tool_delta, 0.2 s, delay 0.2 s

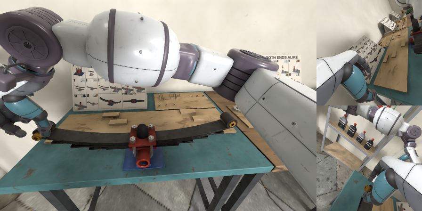R -334 225 241, -5 99 10, -100 -5 -7, 22, tips 22 28 153, 22 88 155, 8 54 93. L -529 206 405, 19 97 18, -69 26 -68, 57, tips 21 -19 153, 30 -97 155, 6 -96 155. Base. Head -4 31. Camera 392, 0 52 86, 100 0 0

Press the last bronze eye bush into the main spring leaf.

R500501510500500500493t500507499i501491499m501500499 L500500500500500500499t500500500i500500500m500500500
